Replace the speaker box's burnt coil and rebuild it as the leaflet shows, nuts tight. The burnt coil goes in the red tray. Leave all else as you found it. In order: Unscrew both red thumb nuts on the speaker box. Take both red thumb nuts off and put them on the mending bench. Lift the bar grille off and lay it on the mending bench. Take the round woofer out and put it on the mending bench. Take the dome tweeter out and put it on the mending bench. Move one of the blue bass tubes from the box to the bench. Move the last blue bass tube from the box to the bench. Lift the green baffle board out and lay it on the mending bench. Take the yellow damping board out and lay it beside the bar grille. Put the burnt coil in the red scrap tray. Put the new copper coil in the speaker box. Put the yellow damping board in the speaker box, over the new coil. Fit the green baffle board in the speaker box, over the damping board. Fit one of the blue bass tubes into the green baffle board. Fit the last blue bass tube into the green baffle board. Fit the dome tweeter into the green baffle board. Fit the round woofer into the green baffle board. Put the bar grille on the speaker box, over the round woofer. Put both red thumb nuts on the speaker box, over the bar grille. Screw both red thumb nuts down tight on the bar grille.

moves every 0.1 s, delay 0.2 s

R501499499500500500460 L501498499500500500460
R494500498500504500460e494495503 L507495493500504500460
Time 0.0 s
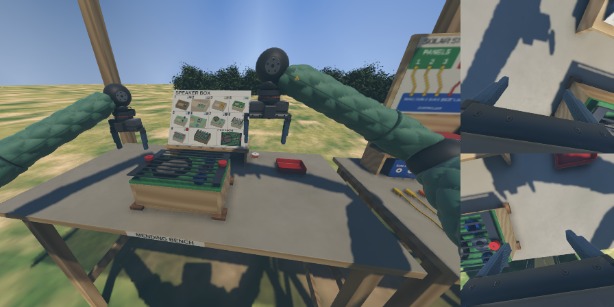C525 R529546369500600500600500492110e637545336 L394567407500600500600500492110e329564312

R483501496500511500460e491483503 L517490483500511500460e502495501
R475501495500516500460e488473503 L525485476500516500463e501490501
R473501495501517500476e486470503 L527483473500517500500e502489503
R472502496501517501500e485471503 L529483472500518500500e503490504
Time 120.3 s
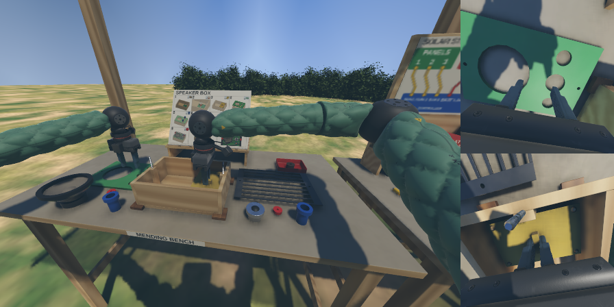C525 R479586369499600501484501401011e604523348 L389591402500600500599500485056e321550297

L501511499
hold
hold
R501499499500499500519 L501498499500500499466
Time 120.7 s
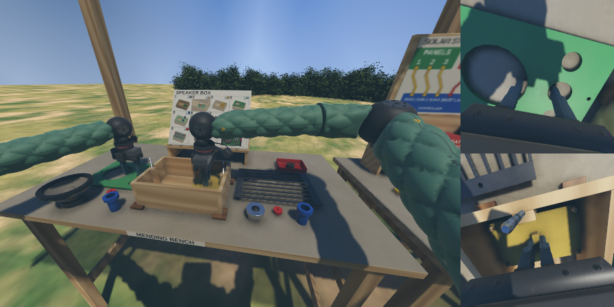C525 R479586369499600500484500401011e604524348 L389598402500600500599500485056e320552296

hold
R501499499500500501500
hold
hold
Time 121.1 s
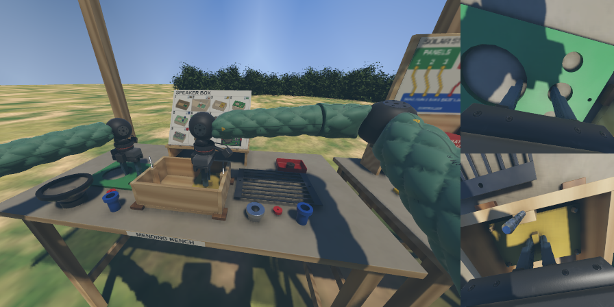C525 R479587369499600500485500401030e604524348 L390598402501600500599499485043e320552296

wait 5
L502497499
hold
hold
hold
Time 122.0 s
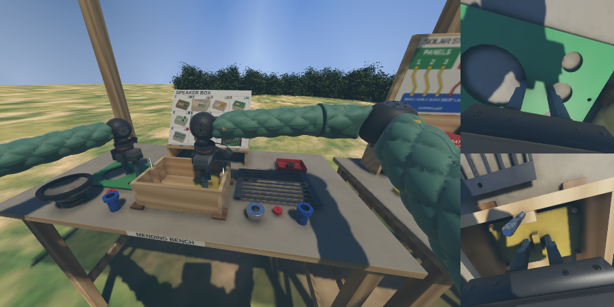C525 R479587369498600500485500401030e605524348 L390598402501600500599499485041e320552296

R500484499 L501483499e503493505
R500468499 L501467499
R501455498 L501453498
R504451498500499499528e496479494 L501449498
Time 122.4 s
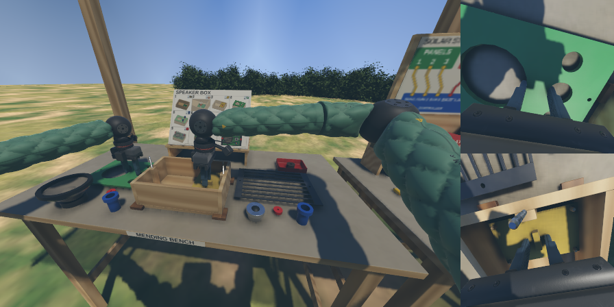C525 R479580369498600500485500401030e605521347 L390592402501600500599499485041e321550296

R512452495500497499500e504479491 L501443499
R523460490500494500500 L504445498
R536475485500490500500 L515450494
R545489481500487500500 L529458489e511484515
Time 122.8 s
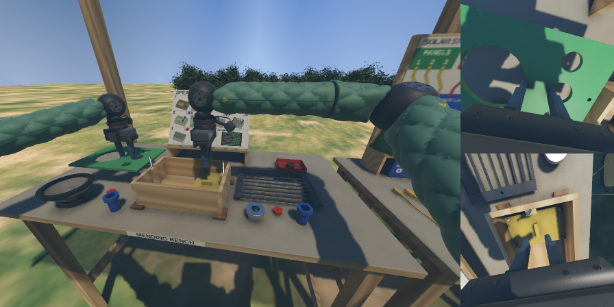C525 R484561367499600500489500401051e609512342 L390570401501600500599499485041e323544299

R549500480500486500500 L540470485e511485515
R548506480500486500500 L545481482
R547509480500486499500 L549489480
R547510480500487499500e540517480 L550494480
